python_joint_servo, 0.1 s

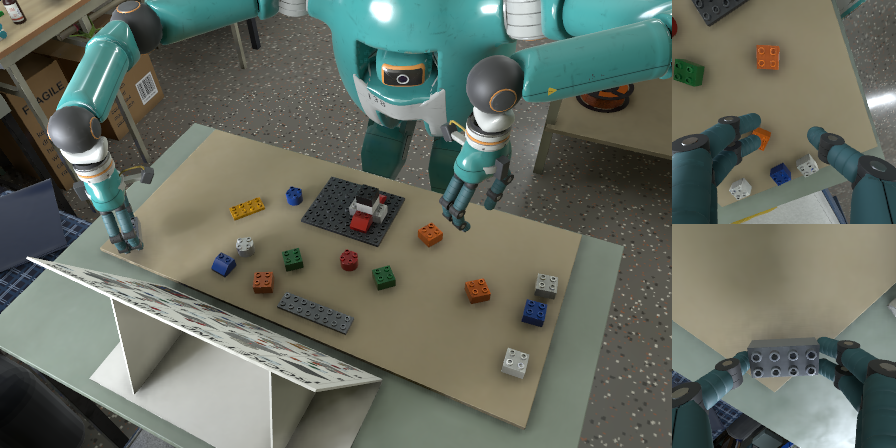R joints 97 69 -64 71 90 -90 -17, 611 -359 48, 0 0 -100, 76 65 0, 59, tips 0 -38 145, 12 38 146, -12 38 147. L joints 126 84 -89 120 106 -83 27, 441 229 127, 0 0 -100, -82 57 0, 44, tips 0 31 146, 12 -30 147, -12 -30 147. Torso joints 384. Base. Camera 1056 305 784, -59 -31 -75, -38 92 -8
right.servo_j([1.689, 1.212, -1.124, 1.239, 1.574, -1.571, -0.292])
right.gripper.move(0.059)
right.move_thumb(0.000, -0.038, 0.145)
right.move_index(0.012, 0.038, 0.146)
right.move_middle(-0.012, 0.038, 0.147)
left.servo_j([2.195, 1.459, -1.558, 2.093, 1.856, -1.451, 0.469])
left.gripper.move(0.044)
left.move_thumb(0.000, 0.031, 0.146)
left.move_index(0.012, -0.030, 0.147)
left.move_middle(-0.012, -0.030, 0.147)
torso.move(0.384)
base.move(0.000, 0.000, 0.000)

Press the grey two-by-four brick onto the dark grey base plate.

right.servo_j([1.698, 1.221, -1.118, 1.271, 1.579, -1.587, -0.266])
right.gripper.move(0.044)
right.move_thumb(0.000, -0.027, 0.143)
right.move_index(0.012, 0.028, 0.145)
right.move_middle(-0.012, 0.028, 0.146)
left.servo_j([2.195, 1.460, -1.558, 2.094, 1.857, -1.451, 0.469])
